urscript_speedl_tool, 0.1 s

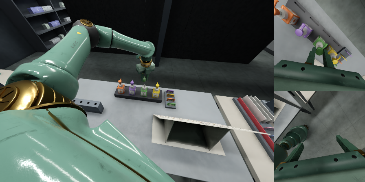R 550 199 -328, 0 100 0, 77 0 -63, 110. L 53 435 495, -1 100 0, 94 1 34, 24. Base. Head 39 49. Camera 638, 0 75 66, 100 0 0

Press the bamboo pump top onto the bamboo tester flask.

speedl(in_tool([0.000, 0.000, 0.000, 0.00, 0.00, 0.00]), a=5) # right
rq_move(0) # right
speedl(in_tool([0.000, 0.000, 0.000, 0.00, 0.00, 0.00]), a=5) # left
rq_move(255) # left
set_base([0.000, 0.000, 0.00])
set_head([0.00, 0.00])
